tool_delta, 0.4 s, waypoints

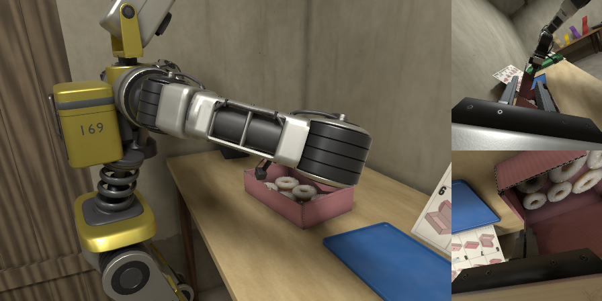R 215 336 763, 64 67 36, -42 -8 90, 2. L 59 260 993, 45 -14 -88, -61 67 -42, 35. Base. Camera 477, -2 32 95, 100 5 0

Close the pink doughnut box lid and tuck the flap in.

R500500500500500500498 L501496504493505505497 B500500500
